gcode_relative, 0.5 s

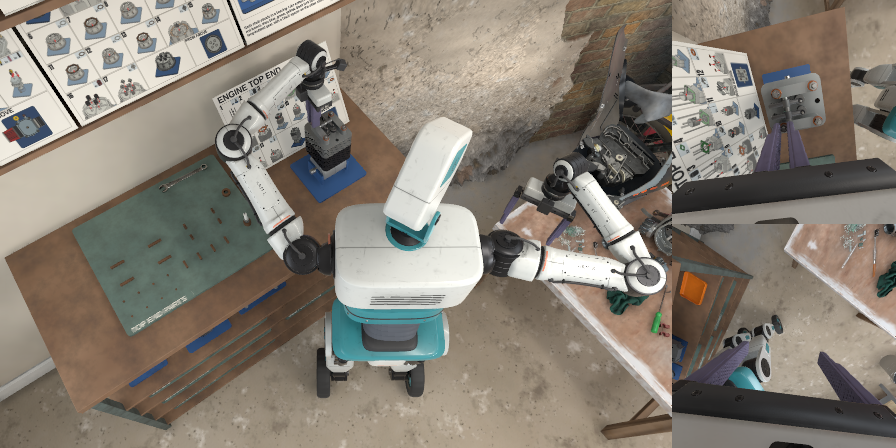R 196 -388 179, -18 10 -98, -50 -87 0, 128. L 517 221 264, 0 0 -100, -85 -52 0, 12. Base. Camera -430 190 1465, 45 -2 -89, -1 -100 2

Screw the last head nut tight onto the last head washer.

T2 G91 G1 X-1.1 Y-0.1 Z-1.0 A-0.1 B-0.4 C-19.9 S0.2
